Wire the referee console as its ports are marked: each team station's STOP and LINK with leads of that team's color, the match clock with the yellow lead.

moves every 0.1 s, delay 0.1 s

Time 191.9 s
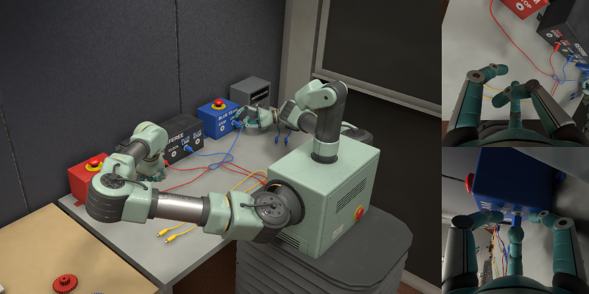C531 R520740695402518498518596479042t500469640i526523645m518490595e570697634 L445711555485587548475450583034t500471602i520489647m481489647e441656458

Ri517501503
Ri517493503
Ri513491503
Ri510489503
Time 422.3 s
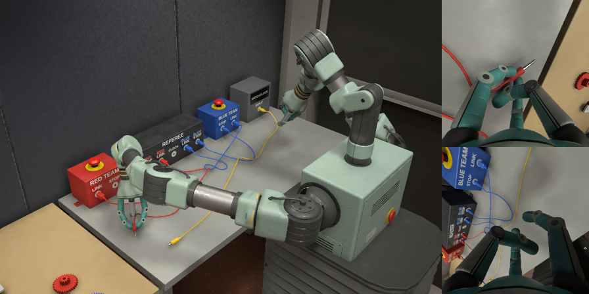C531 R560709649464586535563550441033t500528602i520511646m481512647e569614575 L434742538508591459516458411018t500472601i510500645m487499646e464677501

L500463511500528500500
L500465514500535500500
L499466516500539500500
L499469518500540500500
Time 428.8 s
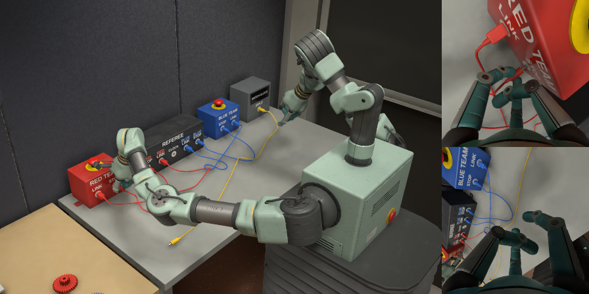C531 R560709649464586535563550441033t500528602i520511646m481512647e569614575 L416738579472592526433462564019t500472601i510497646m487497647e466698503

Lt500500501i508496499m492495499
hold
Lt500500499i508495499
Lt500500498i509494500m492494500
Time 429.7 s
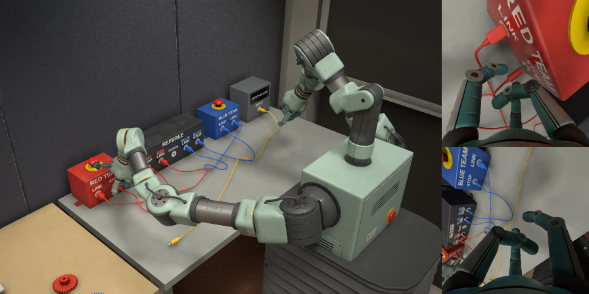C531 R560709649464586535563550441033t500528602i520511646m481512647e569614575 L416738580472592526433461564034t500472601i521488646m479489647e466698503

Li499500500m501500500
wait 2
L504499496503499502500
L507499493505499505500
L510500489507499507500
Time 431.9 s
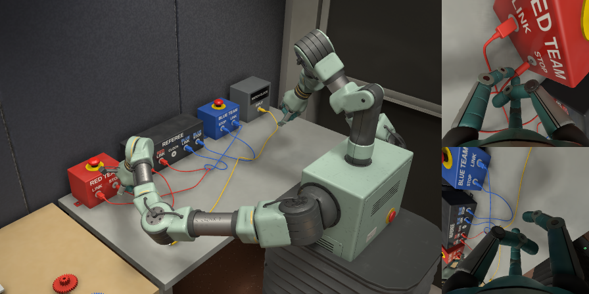C531 R560709649464586535563550441033t500528602i520511646m481512647e569614575 L419739576464587534437451559017t500472602i509495648m491495648e464704492

Lt500500498i489505495m513506492
Li487505493m515507491
Lt500500499i486505492m515506491
L500498500
hold
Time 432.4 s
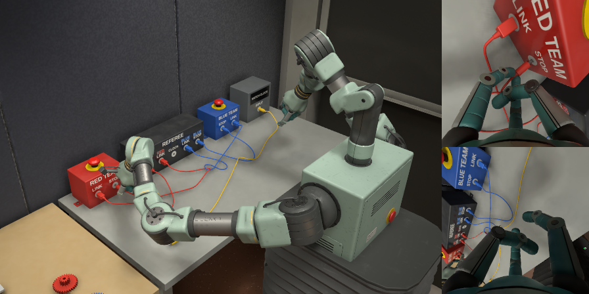C531 R560709649464586535563550441033t500528602i520511646m481512647e569614575 L419739576464587534436451560015t500472601i508497647m491496647e464704492

hold
L499498501
L498497502
L496497504
L495497505501500501500
L494497507
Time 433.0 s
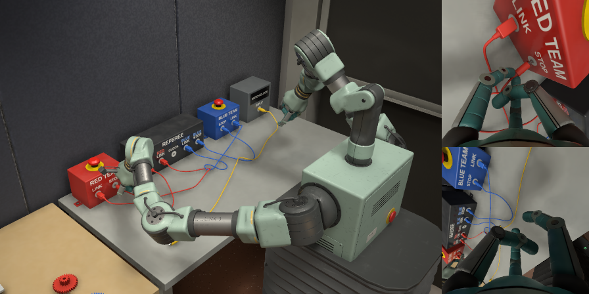C531 R560709649464586535563550441033t500528602i520511646m481512647e569614575 L419739577464587534437451560016t500472601i508495647m491495648e464704493

L493497507
L492497508
L491497508t500500501i498505498m504506498
L492497508i496507496m505508496
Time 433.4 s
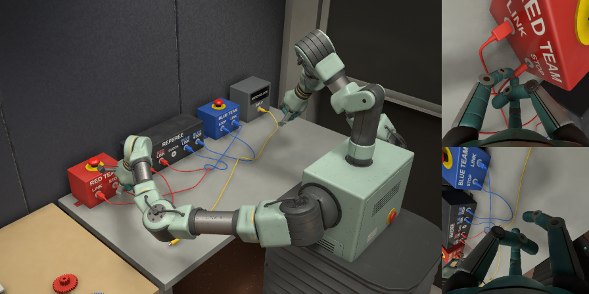C531 R560709649464586535563550441033t500528602i520511646m481512647e569614575 L417738578464587534437450560018t500472601i508493648m491493648e464703495

L492497507i495509495m507511494
L492497507t500500501i493512494m510514492
L492497507i491514493m512516490
L492496508t500500499i491516493m511517490
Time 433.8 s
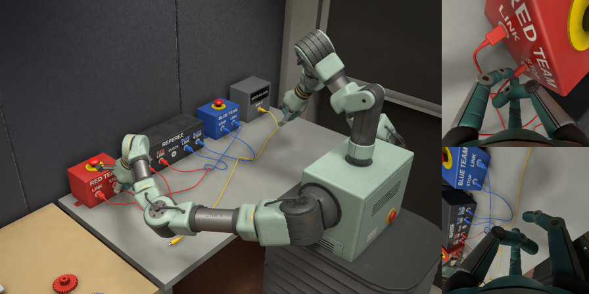C531 R560709649464586535563550441033t500528602i520511646m481512647e569614575 L416738580464587534437451560019t500472602i509493647m490492648e465702497

L491496508
hold
Li498505499m504506498
L495498505i497510498m508512497
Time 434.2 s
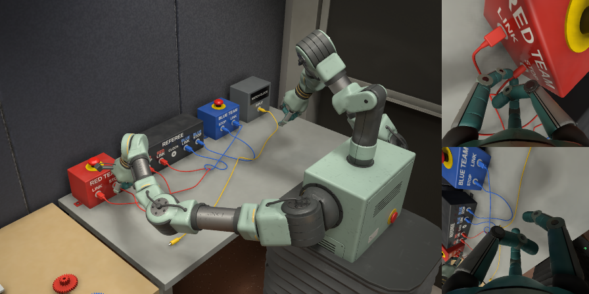C531 R560709649463586535563550441033t500528602i520511646m481512647e569614575 L415738580465587533436451560021t500472601i508491648m489490648e466701499

L498499503i496516496m508514496
L501501500t500500501i493521493m508516495
L502501499t500500502m508515496
L503501498
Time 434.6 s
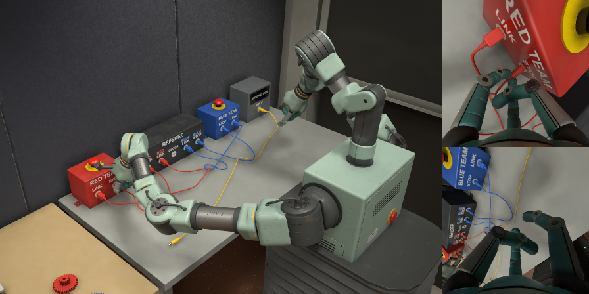C531 R560709649464586535563550441033t500528602i520511646m481512647e569614575 L415738580464587533437451560022t500472601i509490648m490489649e465702498

L503500498
L502499498
hold
L500498500501500501500
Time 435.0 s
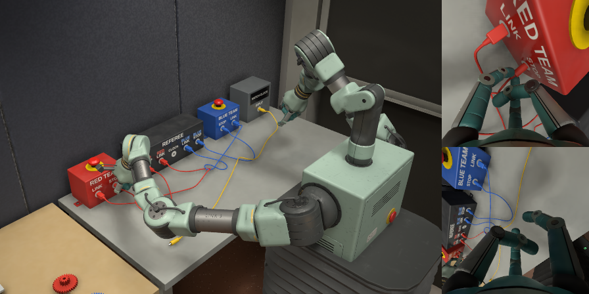C531 R560710649464586535563550441033t500528602i520511646m481512647e569614575 L416739579464587534437451560017t500472603i509496648m490495649e465703496

Lt500500498i492512493
Li492514493m508508496
Li492515493m508509496
Li504500499m495497500
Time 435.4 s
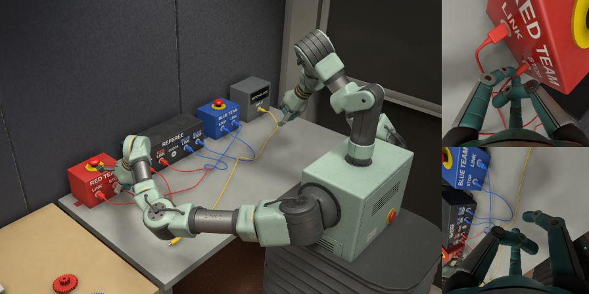C531 R560709649464586535563550441033t500528602i520511646m481512647e569614575 L417739579464587534437450559016t500472601i509498647m490496649e465703495

Lt500500501i507494500m493495500
Li506493500m493494500
Li506493499m493494499
Lt500500501i508494500m494495499
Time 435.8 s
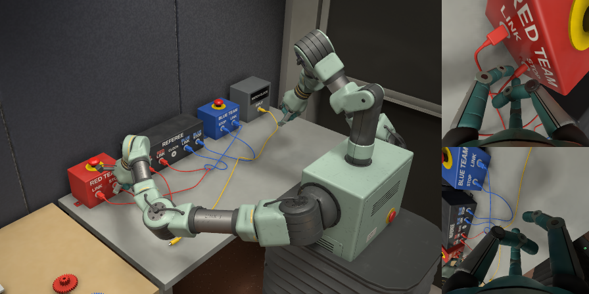C531 R560710649464587535563550441033t500528602i520511646m481512647e569614575 L416739579464587534437450559026t500472602i514494647m484492649e465703495

Lt500500499i506496500m497498499
Lt500501498i503497501m499499499
Lm500500499
Li500499500m500500499
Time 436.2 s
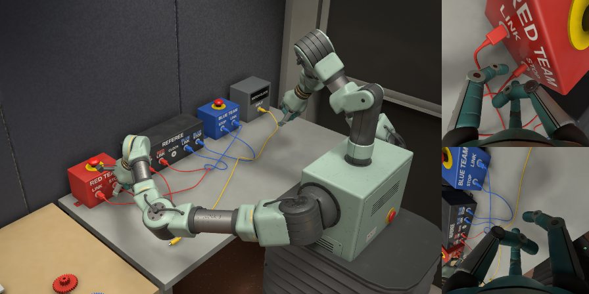C531 R560709649464586535563550441033t500528602i520511646m481512647e569614575 L416738579463586535437450559033t500472600i520489647m481489648e464703495

hold
Lt500499501m500500499
hold
Lt500499502
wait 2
L503491498
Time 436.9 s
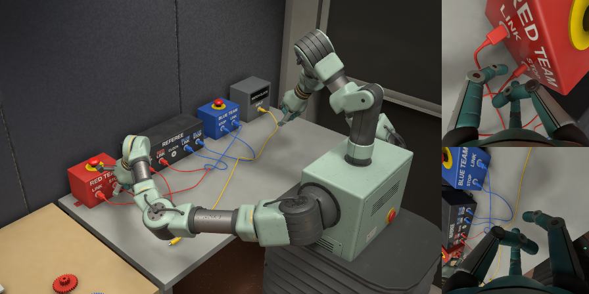C531 R560709649464586535563550441033t500528602i520511646m481512647e569614575 L416739579463586535437450559034t500471602i520489647m481489646e465703495

L505483496
L510472492
L515465487500498500500
L523465480500489501500
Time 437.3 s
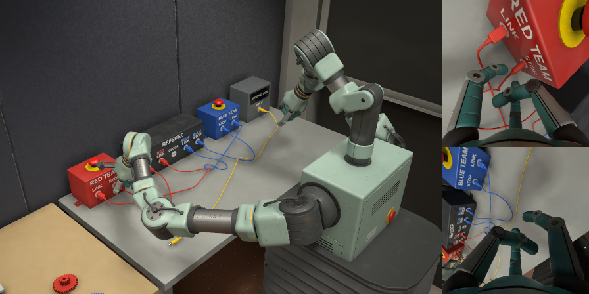C531 R560709649464586535563550441033t500528602i520511646m481512647e569614575 L418733577463586535437450559034t500471602i520489647m481489646e463701493

L531470475500479502500
L540478468500470503500
L546483465500465504500
L548488462500462504500
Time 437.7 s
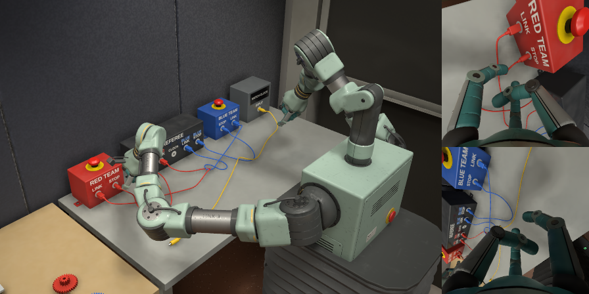C531 R560709649464586535563550441033t500528602i520511646m481512647e569614575 L428725569454585524425448541034t500471602i520488647m481489646e461697488

L549492462500461504500
L548495462500461504500
L548497462500461504500
L547498462499461503500
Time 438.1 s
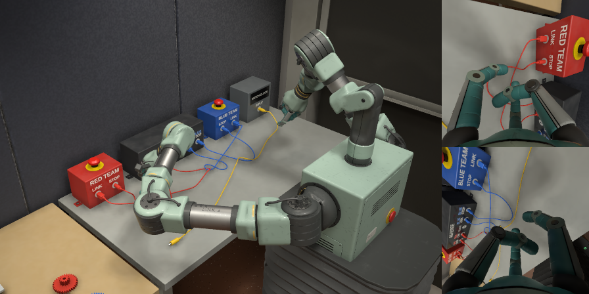C531 R560709649464586535563550441033t500528602i520511646m481512647e569614575 L442723557445583505417444509034t500471602i520488647m481489646e460686487

L547500461499460503500
L547505460499460503500
L547511459499460503500
L547519458499460504500
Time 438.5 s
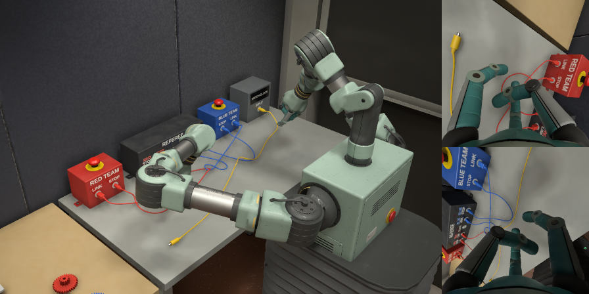C531 R560709649464586535563550441033t500528602i520511646m481512647e569614575 L457725545445581482422442477034t500471602i520488647m481489646e462667491

L546525459499460504500e513474526
L540526465499465503500
L532523472500472502500
L521515482500482501500
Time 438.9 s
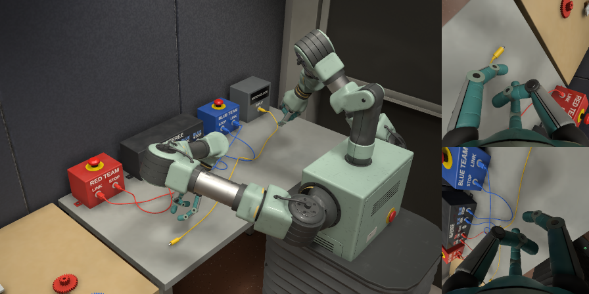C531 R560709649464586535563550441033t500528602i520511646m481512647e569614575 L469732533452579462438439451034t500471602i520488647m481489646e466660498

hold
L506502495
hold
L501499499500499500500
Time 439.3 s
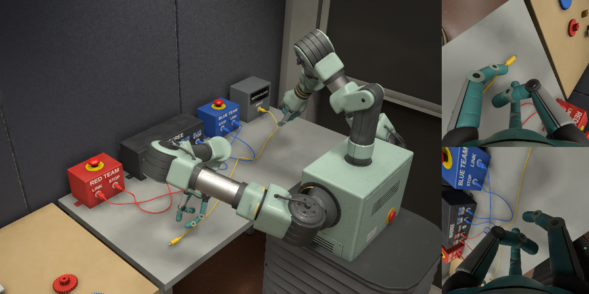C531 R560709649464586535563550441033t500528602i520511646m481512647e569614575 L472735531455579458443439445034t500471602i520488647m481489646e466660500

hold
hold
hold
hold
hold
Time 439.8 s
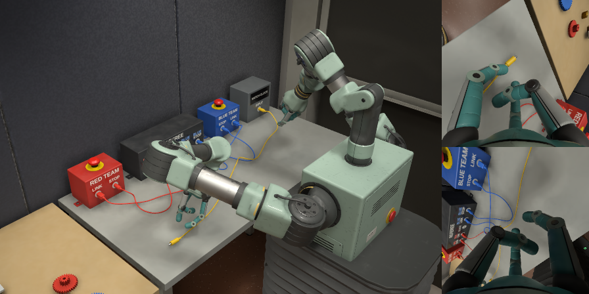C531 R560709649464586535563550441033t500528602i520511646m481512647e569614575 L472735531456579458443439445034t500471602i520488647m481489646e466660500

hold
L499503496
L496509493500501500500
L492517487500501499500
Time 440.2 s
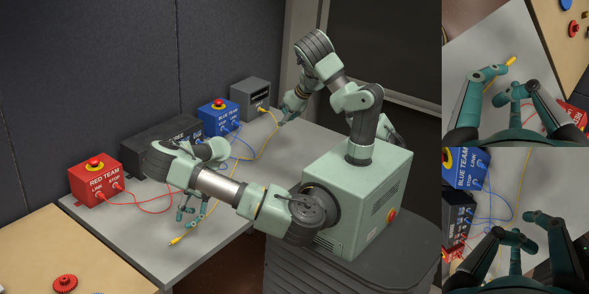C531 R560709649464586535563550441033t500528602i520511646m481512647e569614575 L472735531456579458443439445034t500471602i520488647m481489646e466661499

L489522484501502499500
L489522485
L491520487
L494516491
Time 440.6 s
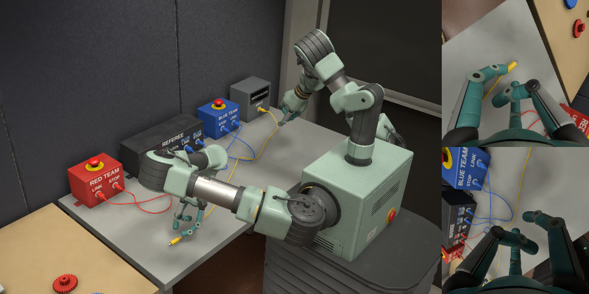C531 R560709649464586535563550441033t500528602i520511646m481512647e569614575 L468742526456580459442440446034t500471602i520488647m481489646e463667494

L496514494
L497511496
L498508497
hold
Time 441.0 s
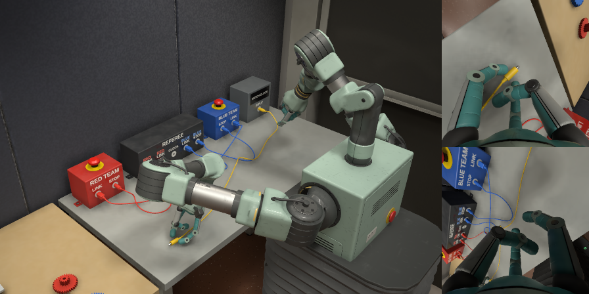C531 R560709649464586535563550441033t500528602i520511646m481512647e569614575 L467746525456580459442440446034t500471602i520488647m481489646e462671492

hold
L501500499
hold
Li500499500
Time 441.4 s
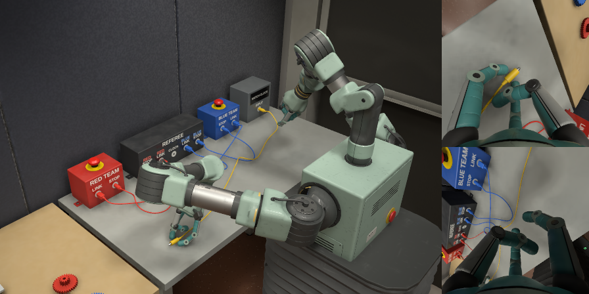C531 R560709649464586535563550441033t500528602i520511646m481512647e569614575 L467747524456580459441440446033t500471602i520489647m481489646e462671492

hold
Li500498500m499499500
hold
Li500497501m499498501
hold
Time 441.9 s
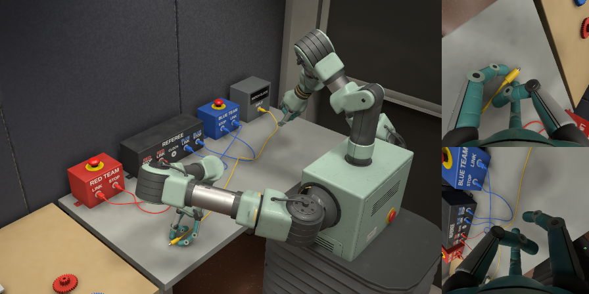C531 R560709649464586535563550441033t500528602i520511646m481512647e569614575 L467747524456580459441440446033t500471602i519489646m480489646e462671492

Li500496502m499497502
Li493501501m506502501
Li491503501m508504501
L500500500m508504501
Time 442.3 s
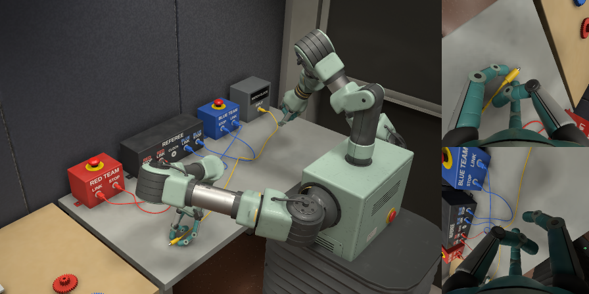C531 R560709649464586535563550441033t500528602i520511646m481512647e569614575 L467747524456580459441440446028t500471602i515490648m484491648e462671492

Li492504500m508504500
Li492505500m508504500
Li492505500m509503499
Li489505497m511503498
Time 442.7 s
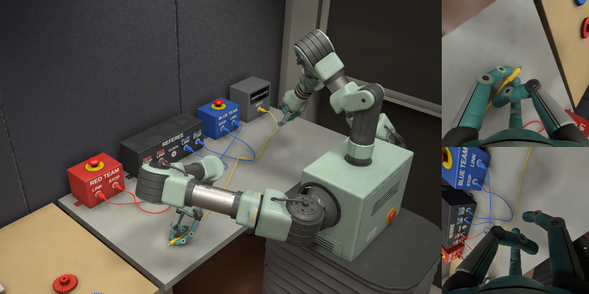C531 R560709649464586535563550441033t500528602i520511646m481512647e569614575 L467747524456580459441440446021t500471602i512495650m487495650e462672492

hold
Li489502496m510501497
hold
hold
hold
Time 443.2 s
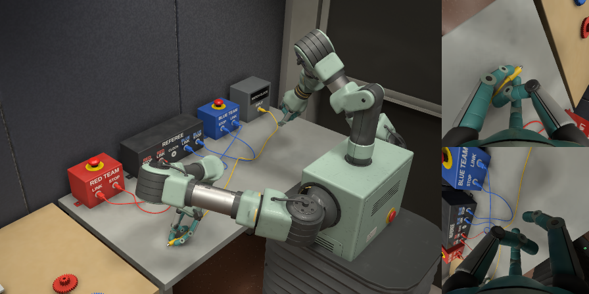C531 R560709649464586535563550441033t500528602i520511646m481512647e569614575 L467747524456580459442440446020t500471602i512496650m488496651e462672492

hold
Li496499497m505500497
Lt500500499i494499496m507500496
hold
hold
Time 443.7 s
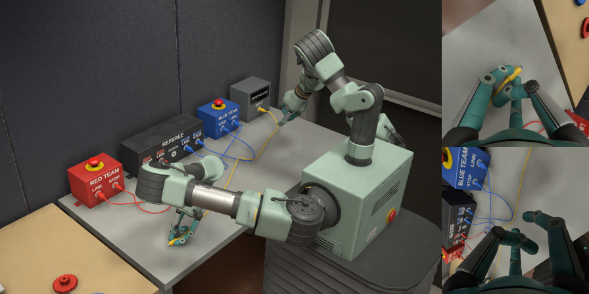C531 R560709649464586535563550441033t500528602i520511646m481512647e569614575 L466747524456580459441440446021t500471602i513496649m488495650e462672492

Lm506500497
Lt500500501i493500497
hold
hold
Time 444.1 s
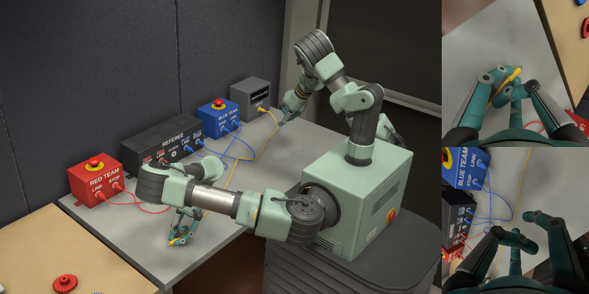C531 R560709649464586535563550441033t500528602i520511646m481512647e569614575 L466747524456580459441440446021t500471602i512495649m487495649e462672492

hold
Li492503495m508502496
Lt500500499i485506492m514505492
Li486505492
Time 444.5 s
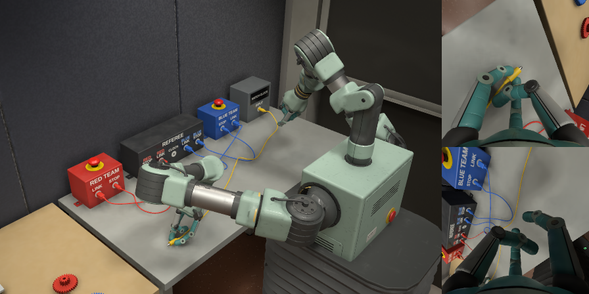C531 R560709649464586535563550441033t500528602i520511646m481512647e569614575 L466747524456580459441440446021t500471602i512496648m487495649e462672492

hold
Li487501494m513502494
Lt500500501m513501495
Li488500495
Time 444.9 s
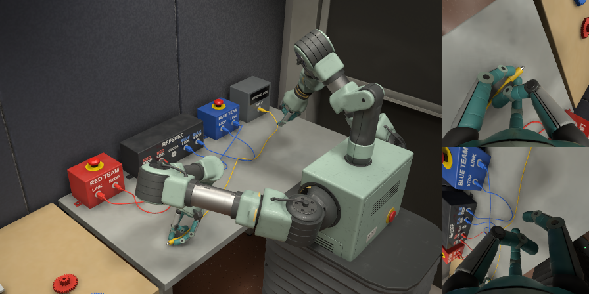C531 R560709649464586535563550441033t500528602i520511646m481512647e569614575 L466747524456580459441440446020t500471601i511498647m487498647e462672492

hold
hold
hold
hold
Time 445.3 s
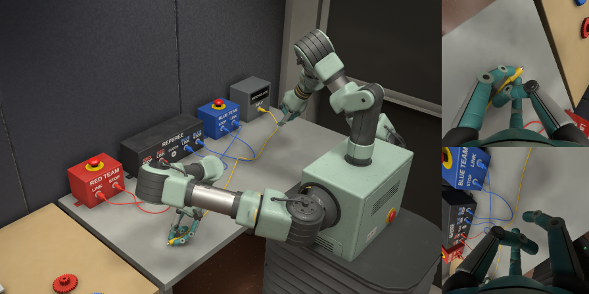C531 R560709649464586535563550441033t500528602i520511646m481512647e569614575 L466747524456580459441440446020t500471603i511498647m487497648e462672492

hold
L501493499
L501485500
L501473505500502500500e502483499
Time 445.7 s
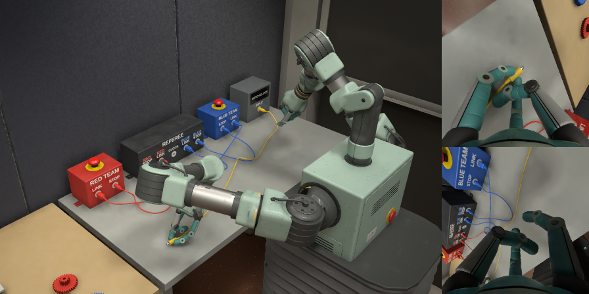C531 R560709649464586535563550441033t500528602i520511646m481512647e569614575 L466746524456580459441440446020t500471602i511498647m487497648e462671492

L502463512500504500500e505477504
L503455524500510500500e508473510
L503449534500515500500e511472516
L504446544500520500500e512473519
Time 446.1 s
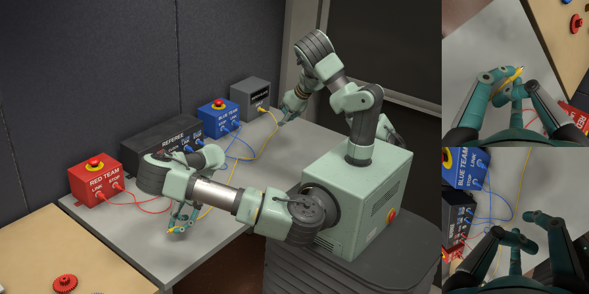C531 R560709649464586535563550441033t500528602i520511646m481512647e569614575 L467734530453580463437440450020t500471603i511498647m487497648e464663494

L504444549499522500500e513476521
L504447553500523500500e513481522
L504452556500524500500e514484524
L504463561500527500500e513494527
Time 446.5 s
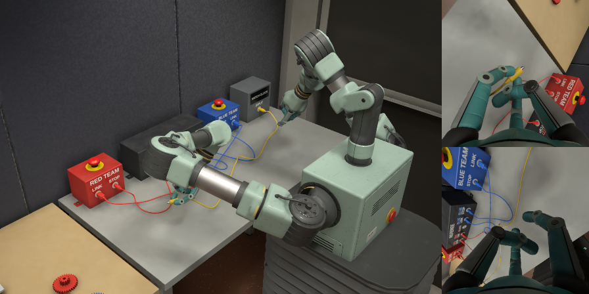C531 R560710649464586535563550441033t500528602i520511646m481512647e569614575 L467719546446580475427440467020t500471602i511498647m487497648e468655500

L504474566500530500500
L505486570500532500500
L504493573500533500500
L504497574500534501500
